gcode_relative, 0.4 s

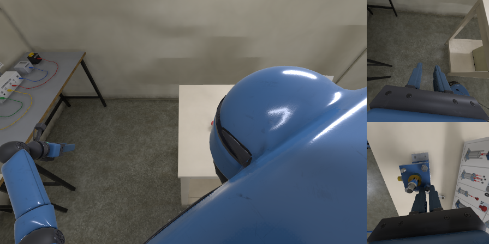R 28 -839 169, 0 0 -100, 73 -69 0, 12. L 722 9 208, 31 -48 -82, -84 -54 0, 30. Base. Head -48 52. Camera 80 -57 876, 41 -46 -79, -74 -67 0

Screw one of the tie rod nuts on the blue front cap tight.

T1 G91 G1 X-3.1 Y6.1 Z-0.2 A-0.1 B0.1 C-44.0 S0.0
